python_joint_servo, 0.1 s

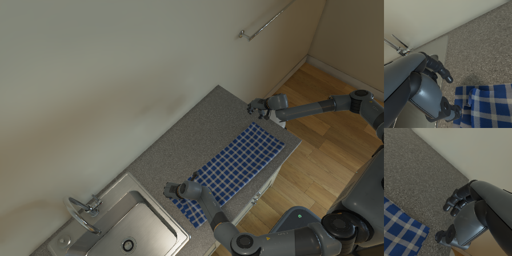R joints 47 50 -59 97 35 -63 60, 663 -165 1009, 0 0 -100, 100 1 0, 41, tips 17 18 124, 26 75 125, 6 75 124, -15 75 121. L joints 70 74 -99 84 54 -38 80, 677 443 998, 0 -1 -100, -89 -45 0, 29, tips 17 -14 124, 26 -75 125, 6 -44 75, -13 -40 67. Torso joints 784. Camera 250 567 2276, 42 -30 -86, -71 -70 -11
right.servo_j([0.826, 0.880, -1.024, 1.689, 0.610, -1.094, 1.053])
right.gripper.move(0.041)
right.move_thumb(0.017, 0.018, 0.124)
right.move_index(0.026, 0.075, 0.125)
right.move_middle(0.006, 0.075, 0.124)
right.move_ring(-0.015, 0.075, 0.121)
left.servo_j([1.221, 1.291, -1.725, 1.460, 0.941, -0.663, 1.389])
left.gripper.move(0.029)
left.move_thumb(0.017, -0.014, 0.124)
left.move_index(0.026, -0.075, 0.125)
left.move_middle(0.006, -0.044, 0.075)
left.move_ring(-0.013, -0.040, 0.067)
torso.move(0.784)

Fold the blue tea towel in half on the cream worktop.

right.move_index(0.027, 0.075, 0.124)
left.servo_j([1.209, 1.261, -1.704, 1.464, 0.897, -0.786, 1.560])
left.gripper.move(0.027)
left.move_thumb(0.017, -0.015, 0.124)
left.move_index(0.026, -0.074, 0.125)
left.move_ring(-0.013, -0.040, 0.068)
